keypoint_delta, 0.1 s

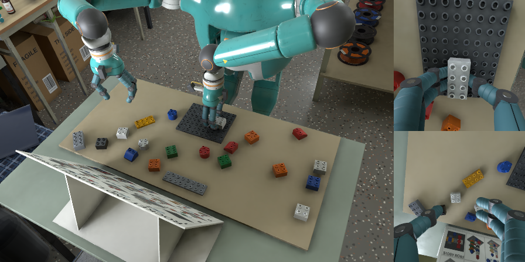R -286 626 713, 0 100 0, 99 0 -12, 54, tips 0 -36 146, 12 35 146, -12 35 146. L -4 749 708, -1 100 -2, 44 2 90, 20, tips 0 17 145, 12 -20 147, -12 -20 147. Base. Camera 784, -6 75 66, 100 8 0

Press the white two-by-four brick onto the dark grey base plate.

R500500500495500500504500499t500500500i500500500m500500500 L500500501502501504498501496t500505501i500498500m500497500 B500500500
